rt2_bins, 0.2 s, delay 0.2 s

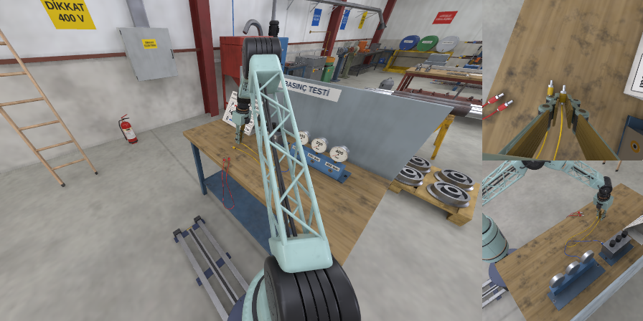R 869 -522 65, 12 3 -99, 19 -98 -1, 15. Base. Camera 46 154 716, 60 -50 -62, -65 -76 0

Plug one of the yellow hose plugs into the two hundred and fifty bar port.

0 96 120 134 128 129 98 255 128 128 128
